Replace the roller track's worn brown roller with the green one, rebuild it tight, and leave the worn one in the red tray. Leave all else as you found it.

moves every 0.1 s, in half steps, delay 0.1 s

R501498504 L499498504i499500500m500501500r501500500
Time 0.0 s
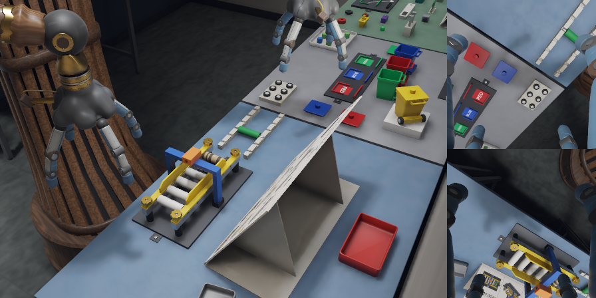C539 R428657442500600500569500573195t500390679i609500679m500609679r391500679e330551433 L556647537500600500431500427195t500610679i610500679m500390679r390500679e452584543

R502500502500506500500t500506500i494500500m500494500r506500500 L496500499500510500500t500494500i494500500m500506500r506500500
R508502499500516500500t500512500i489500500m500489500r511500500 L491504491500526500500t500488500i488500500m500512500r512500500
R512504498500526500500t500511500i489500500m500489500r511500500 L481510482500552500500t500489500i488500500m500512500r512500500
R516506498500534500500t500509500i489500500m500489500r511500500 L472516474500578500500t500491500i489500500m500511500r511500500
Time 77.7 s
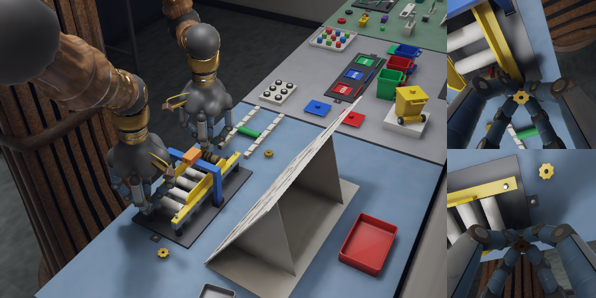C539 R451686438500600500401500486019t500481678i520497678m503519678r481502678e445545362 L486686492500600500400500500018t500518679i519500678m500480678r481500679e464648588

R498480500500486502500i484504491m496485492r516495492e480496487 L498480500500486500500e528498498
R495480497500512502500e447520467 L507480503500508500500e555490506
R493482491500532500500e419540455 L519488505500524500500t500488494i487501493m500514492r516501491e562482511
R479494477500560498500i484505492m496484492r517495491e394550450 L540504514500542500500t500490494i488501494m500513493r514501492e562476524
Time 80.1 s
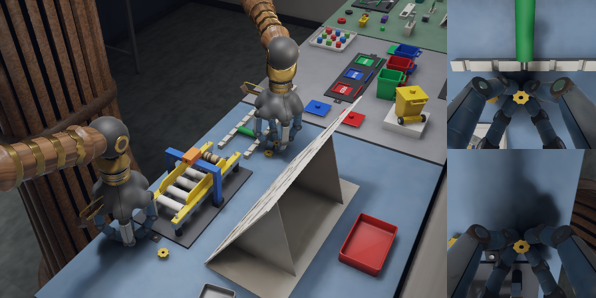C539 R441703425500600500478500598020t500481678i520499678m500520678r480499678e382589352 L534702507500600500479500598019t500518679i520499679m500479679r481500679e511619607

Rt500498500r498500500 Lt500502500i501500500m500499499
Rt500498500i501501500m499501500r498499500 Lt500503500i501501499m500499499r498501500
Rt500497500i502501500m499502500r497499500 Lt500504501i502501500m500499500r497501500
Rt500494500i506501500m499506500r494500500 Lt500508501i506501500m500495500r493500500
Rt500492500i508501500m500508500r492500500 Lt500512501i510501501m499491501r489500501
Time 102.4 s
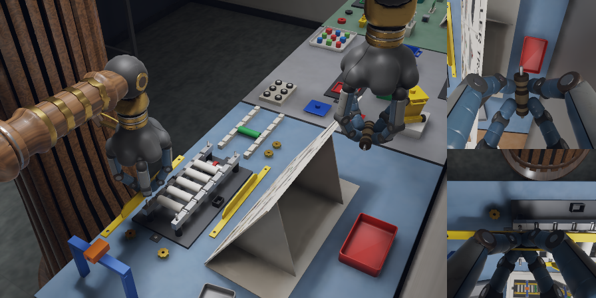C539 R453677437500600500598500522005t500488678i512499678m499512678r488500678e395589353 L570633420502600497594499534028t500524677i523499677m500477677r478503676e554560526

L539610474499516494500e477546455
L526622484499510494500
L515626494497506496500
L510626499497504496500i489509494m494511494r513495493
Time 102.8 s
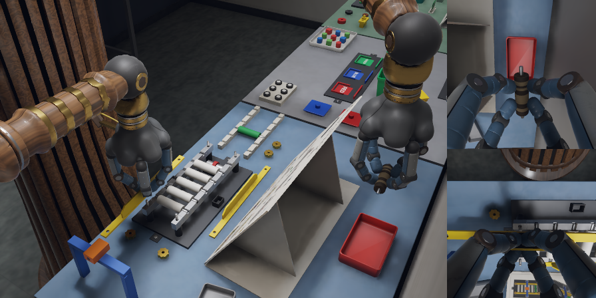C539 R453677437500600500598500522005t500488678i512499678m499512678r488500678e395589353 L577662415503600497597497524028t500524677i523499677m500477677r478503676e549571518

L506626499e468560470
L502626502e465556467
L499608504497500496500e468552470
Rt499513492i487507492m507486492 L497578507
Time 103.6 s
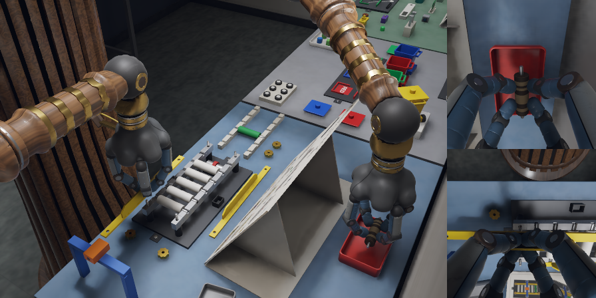C539 R453677437500600500598500522005t500488678i512500678m499512678r488500678e395589353 L578690414505600497597496522028t500524677i523500677m500477677r478503676e540586510

hold
hold
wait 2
L497496505i490509495m492511495
hold
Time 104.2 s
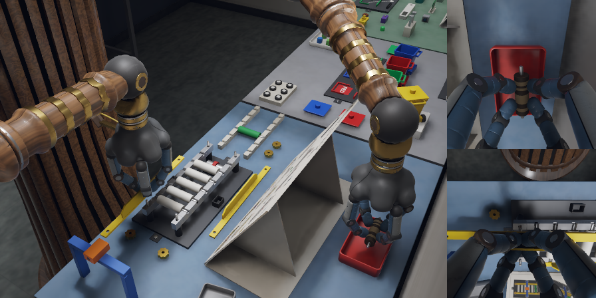C539 R453677437500600500598500522005t500488678i512500678m499512678r488500678e395589353 L578690415505600497597496523028t500524677i523500677m500477677r478503676e540586511

L499498504
hold
L498502502
L496518503500500502500
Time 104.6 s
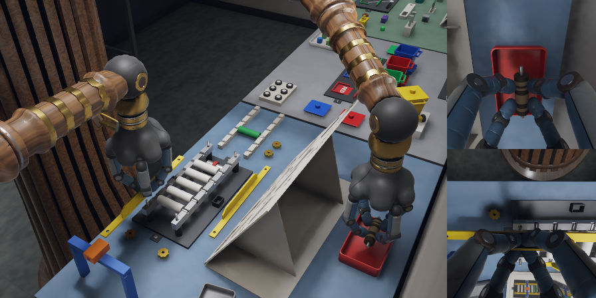C539 R453677437500600500598500522005t500488678i512500678m499512678r488500678e395589353 L578690415505600497597496523028t500524677i523499677m500477677r478503676e540586511

L495534505503502504500
L495544505503502504500
L496542503503500504500t500492496i492504497m496508496r510496495
L497524505t500497499i497502499m498503499r504499499
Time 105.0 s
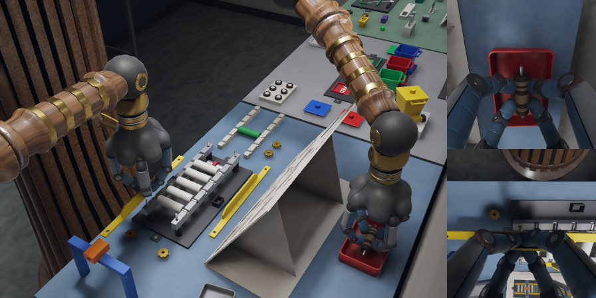C539 R453677437500600500598500522005t500488678i512500678m499512678r488500678e395589353 L577700415502600499598499522028t500524677i523499677m500477677r478503676e535590504

Lt500501500i501500500m500499500r499500500
L501496504m500499500r499500500
L501498504t500502500i502501500m499498500r498499500
Lt500502500i503501500m499498500r498499500
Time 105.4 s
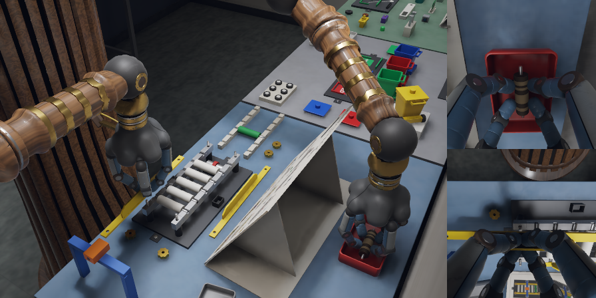C539 R453677438500600500598500522005t500488678i512500678m499512678r488500678e395589353 L577700415502600499598499522032t500526677i525498677m501475678r476504677e534591504

Lm499498500r498499500
Lt500502500i503502500m499498500r498499500
Lt500501500m499498500
hold
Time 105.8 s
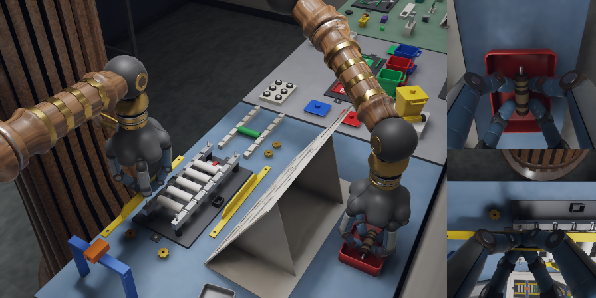C539 R453677437500600500598500522005t500488678i512500678m499512678r488500678e395589353 L577700415502600499598498522035t500528678i527500677m499473677r474503677e534591504

Lt500499500
L498496502
L498494502
Rt499513492i487508492m508486492 L499490504m500498500r499500500
L499484504t500502501i502500501m500497501r497499501
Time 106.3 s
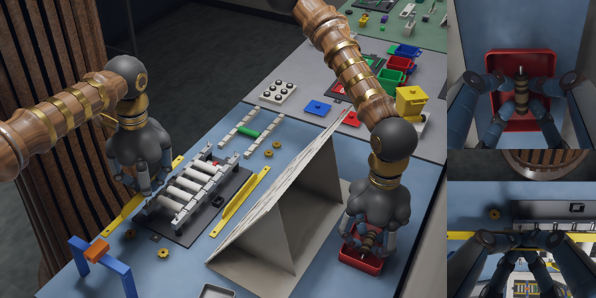C539 R453677437500600500598500522005t500488678i512500678m500513678r488500678e395589353 L577699415502600499598498522036t500527677i528500677m499472677r474503677e535590504

L499476504t500503501m501497501r496498501
L496468503i503500502r496498502
L496466503i502500501r497498501e510482501
L499464504t500503501i503500501m500497501r497499501
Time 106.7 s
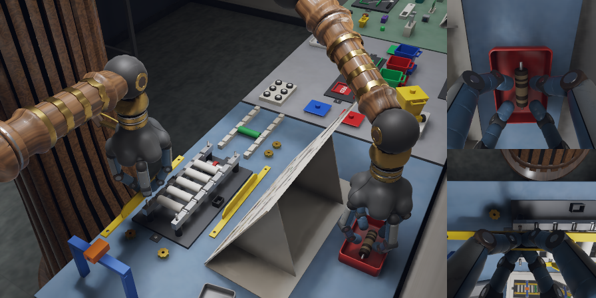C539 R453677437500600500598500522005t500488678i512500678m500513678r488500678e395589353 L576694415502600499598498522041t500530678i530500679m500470678r470501678e538588507

L501444504
L499422504t500502500
L499396506m500499500e529452518
L495378507e531442520
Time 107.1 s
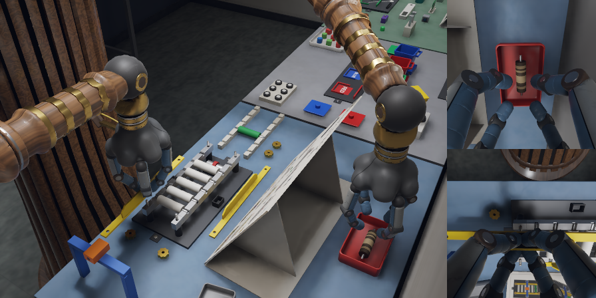C539 R453677437500600500598500522005t500488678i512500678m500513678r488500678e395589353 L576677415502600499598498522046t500533679i532500679m500467679r468500679e544580513

L495370511500498502500e529440522
L492370515500496502500e527444520
Rt499513492m508486491 L489370520500494502500e525442523
L484376527501490504500e522446529
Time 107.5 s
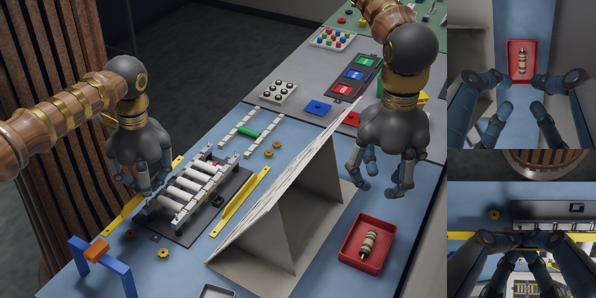C539 R453677437500600500598500522005t500488678i512500678m500512678r488500678e395589353 L574646419503600498597498526046t500533679i532500679m500467679r468500679e551567521

L476386542501486504500e522454541
Rt499513491 L466404561502480502500e522462553
Rt499513491 L453442583502472502500e519486576
Rt499513492 L444478601501466504500e515508589
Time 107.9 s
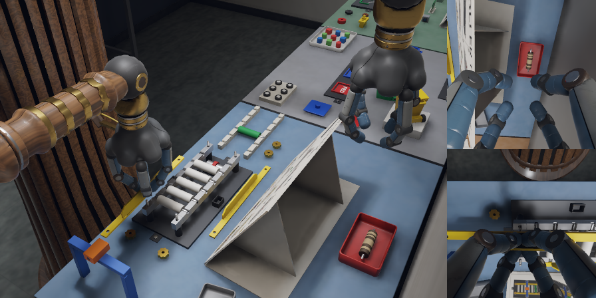C539 R453677437500600500598500522005t500488678i512500678m500512678r488500678e395589353 L566629433503600498590498543046t500533679i532500679m500467679r468500679e556559536

L437496610501462504500e508522598
L435500614501460504500e502526599
L435512612503460504500e495530596
L437526608503460506500e489536592
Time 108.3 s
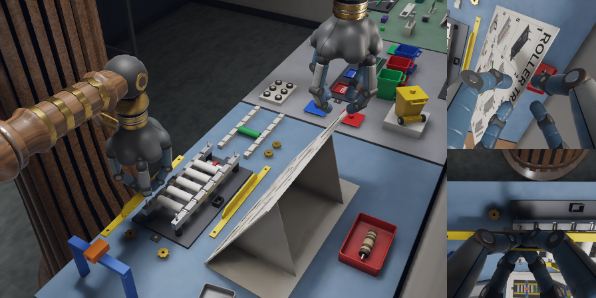C539 R453677438500600500598500522005t500488678i512500678m500512678r488500678e395589353 L554630455503600498576499565046t500533679i532500679m500467679r468500679e557564560

L440544601503460506500e482546585
L443562597503458504500e474558585
L444574593501458504500e465564582
L446580588501460504500e459564581
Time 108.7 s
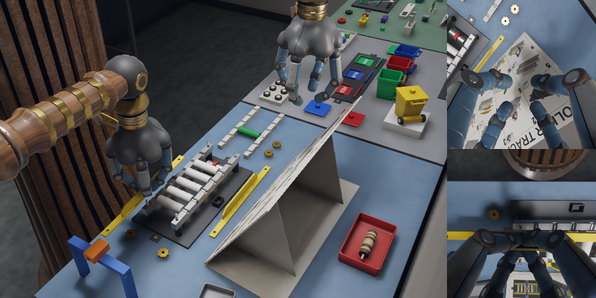C539 R453677438500600500598500522005t500488678i512500678m500512678r488500678e395589353 L541643476501600499552500586046t500533679i532500679m500467679r468500679e551576581

L450582586502460502500e454562575
L451584584502460502500e448562574
L451586580502460502500e442562573
L450588578502462502500e435558572
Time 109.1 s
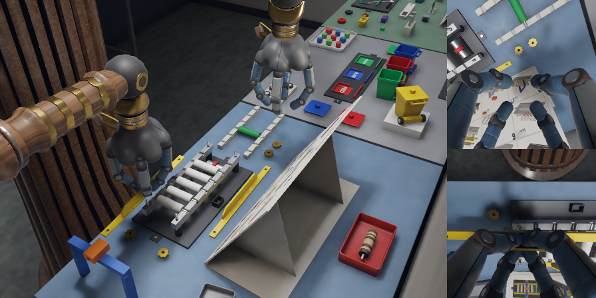C539 R453677438500600500598500522005t500488678i512500678m500512678r488500678e395589353 L529664497500600500519500598046t500533679i532500679m500467679r468500679e539590599

L452588577500462500500e428554573
L454588577500462500500e425548571
L454586575502462502500
L456582571502464502500
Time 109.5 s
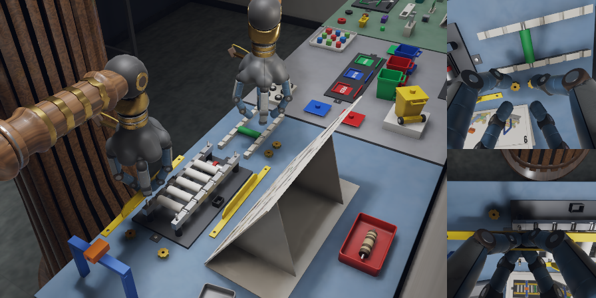C539 R453677438500600500598500522005t500488678i512500678m500512678r488500678e395589353 L521682512500600500493500600046t500533679i532500679m500467679r468500679e522601615

L465562553500472500500
L479540535500484500500
L488518518502492500500
hold
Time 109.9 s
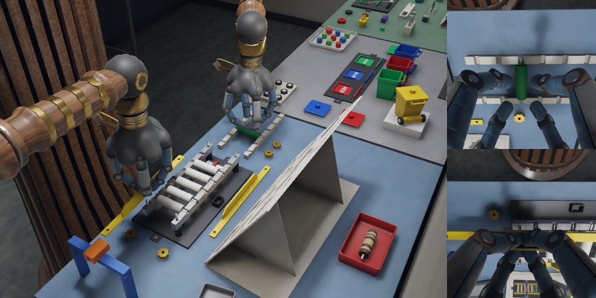C539 R453677438500600500598500522005t500488678i512500678m500512678r488500678e395589353 L515692520500600500478500598046t500533679i532500679m500467679r468500679e512604623

hold
hold
hold
hold
hold
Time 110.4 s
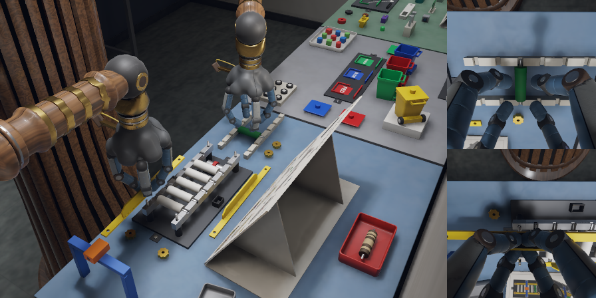C539 R453677438500600500598500522005t500488678i512500678m500512678r488500678e395589353 L515692520500600500478500598046t500533679i532500679m500467679r468500679e512604623

L500500498
hold
hold
hold
L496516501
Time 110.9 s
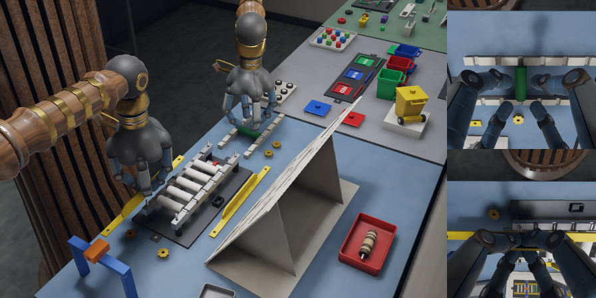C539 R453677438500600500598500522005t500488678i512500678m500512678r488500678e395589353 L516692520500600500478500598046t500533679i532500679m500467679r468500679e512604622

Rt499513492i487509492m509486492 L496534499500502500500
Rt499513492 L498540498
Rt499513492 L498534500t500498500i497500500m500503500r503500500
Rt499513492 L498518502t500495500i495500500m500505500r505500500
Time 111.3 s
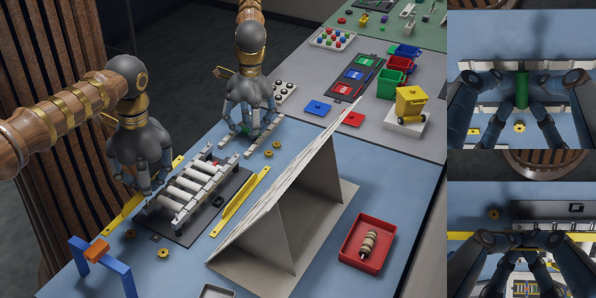C539 R453677438500600500598500522005t500488678i512500678m500513678r488500678e395589353 L515700520500600500479500598045t500532679i532500679m500468679r468500679e511607621

Rt499513492 L498504502i495500500m500505500
Rt499513492 L498500500t500495500i495500500m500505500r505500500
Rt499513492 Lt500499500i497500499m500503499r503500499
Rt499513492r515490490 Lt500496498i492500496m500508496r507499496
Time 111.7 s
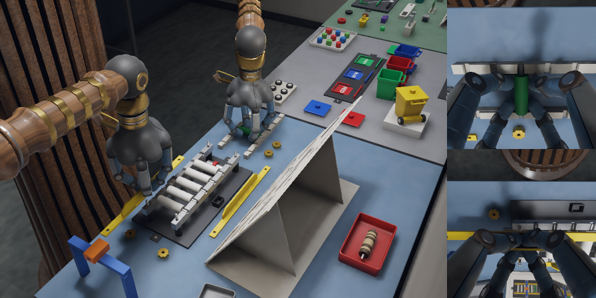C539 R453677438500600500598500522005t500488678i512500678m500513678r488500678e395589353 L515701520500600500479500598035t500527679i528500680m500473679r473501679e511607621

Rt499513492m509486491 Lt500493496i487500493m500512494r512499494
Rt499513492 Li488500494m500510495
Rt499513492 Lr510499496
Rt499513492 Li491501496m499509496
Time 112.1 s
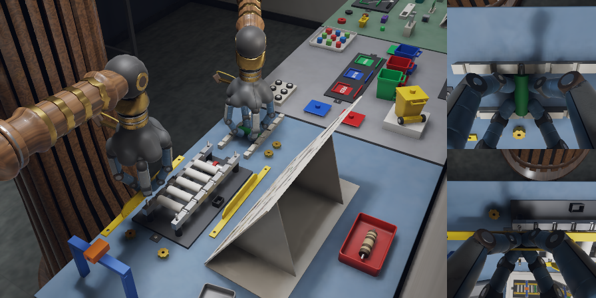C539 R453677438500600500598500522005t500488678i512500678m500512678r488500678e395589353 L515701520500600500479500598031t500526678i525499678m501475678r475501678e511607621

Rt499513492 Li491502496m498509496
Rt499513492
Rt499513492i486509492
Rt499513493
Rt499513492 L498496500r509499495
Rt499513492 L498486500
Rt499513492 L498474500i491502496
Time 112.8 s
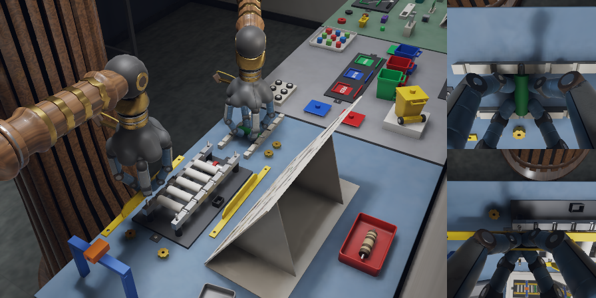C539 R453677438500600500598500522005t500488678i512500678m500513678r488500678e395589353 L515700520500600500479500598031t500526678i525500678m501475678r475501677e511607621

Rt499513492 L496454499
L495436493498500500500
L482420472498500502500t500494497i491503496r510498496
L466416448498500502500t500492496i489503494m497511494r511498494
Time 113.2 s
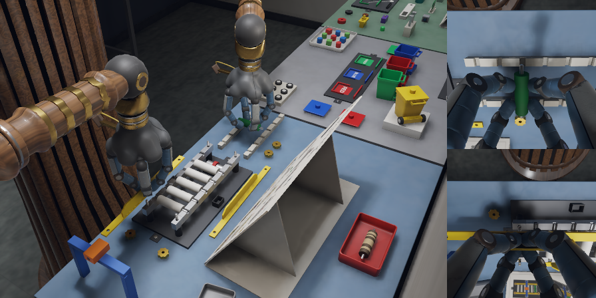C539 R453677438500600500598500522005t500488678i512500678m500513678r488500678e395589353 L515689518500600499479501598031t500526678i525500678m501475678r475501677e514604621

L453440424496500503500t500491496i487503494m497513494r513498494
L442470407495500505500t500491495i486503493m497513493r514498493
L435488398495500505500e508566402
L435498400494500503500t500491495
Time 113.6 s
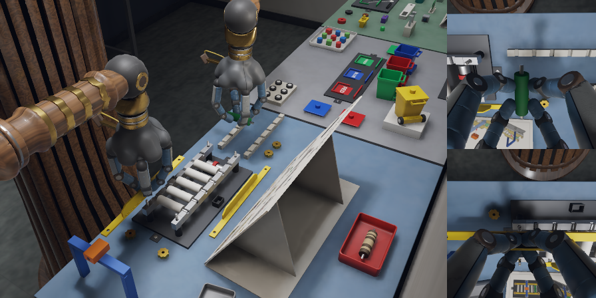C539 R453677438500600500598500522005t500488678i512500678m500513678r488500678e395589353 L504678501497600496479503598030t500525677i525500677m501476677r475501677e518614604

L438514406492500503500i487503494
L446526415492500503500
L464532445
L483534478
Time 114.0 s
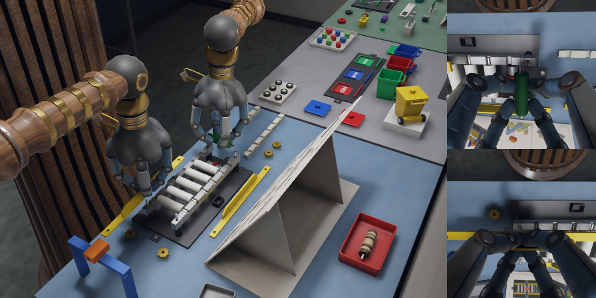C539 R453677437500600500598500522005t500488678i512500678m500513678r488500678e395589353 L491683480494600493479506597030t500525677i525500678m501476677r475501677e516625586

L495522497
hold
Lt500493497i490504495m496510496r511497495
Lt500494497i492504496m496507497r509497496
